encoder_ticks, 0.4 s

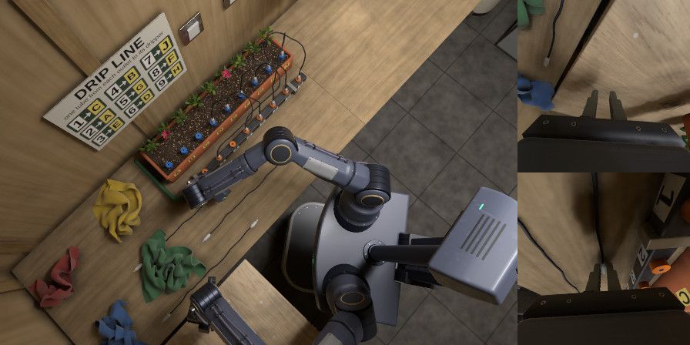R joints -1 69 26 60 -58 96 -19, 550 -157 22, -27 -41 -87, 84 -54 0, 11. L joints 22 37 35 93 -70 84 -52, 495 330 124, -1 50 -87, -100 -1 0, 21. Torso joints 504. Base. Camera 386 55 1307, 4 -20 -98, -98 -19 0
2037,2828,2349,2730,1383,3140,1835,11,2293,2465,2444,3110,1255,3000,1454,21,504,0,0,2048

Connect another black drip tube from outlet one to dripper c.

2064,2786,2348,2813,1388,3113,1858,0,2293,2465,2444,3110,1255,3000,1454,21,504,0,0,2048
